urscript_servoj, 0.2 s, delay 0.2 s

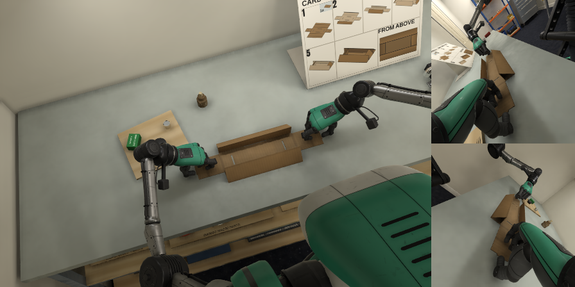R joints 96 65 -105 99 130 -50 -70, 474 -192 -1, 1 14 -99, 13 98 14, 19, tips 17 23 107, 17 70 107, 6 43 74, -10 40 66, -21 39 60. L joints 54 37 -34 75 93 -93 -76, 526 187 0, -2 -12 -99, 14 98 -12, 19, tips 17 -23 108, 17 -70 107, 6 -43 74, -10 -40 66, -22 -39 59. Torso joints 230. Base. Camera -3 251 1082, 48 -12 -87, -39 -91 -10
servoj([1.6685, 1.1430, -1.8261, 1.7277, 2.2727, -0.8669, -1.2261]) # right
rq_move(205) # right
set_thumb([0.017, 0.023, 0.107]) # right
set_index([0.017, 0.070, 0.107]) # right
set_middle([0.006, 0.043, 0.074]) # right
set_ring([-0.010, 0.040, 0.066]) # right
set_little([-0.021, 0.039, 0.060]) # right
servoj([0.9384, 0.6398, -0.5977, 1.3099, 1.6245, -1.6160, -1.3245]) # left
rq_move(204) # left
set_thumb([0.017, -0.023, 0.108]) # left
set_index([0.017, -0.070, 0.107]) # left
set_middle([0.006, -0.043, 0.074]) # left
set_ring([-0.010, -0.040, 0.066]) # left
set_little([-0.022, -0.039, 0.059]) # left
set_torso([0.230])
set_base([0.000, 0.000, 0.0000])

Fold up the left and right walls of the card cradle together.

servoj([1.6624, 1.1354, -1.8252, 1.7220, 2.2759, -0.8638, -1.2282]) # right
rq_move(207) # right
set_thumb([0.017, 0.024, 0.108]) # right
set_ring([-0.011, 0.040, 0.066]) # right
set_little([-0.021, 0.038, 0.060]) # right
servoj([0.9359, 0.6344, -0.5996, 1.3055, 1.6243, -1.6130, -1.3255]) # left
rq_move(208) # left
set_thumb([0.017, -0.024, 0.106]) # left
set_index([0.017, -0.071, 0.108]) # left
set_little([-0.021, -0.039, 0.059]) # left
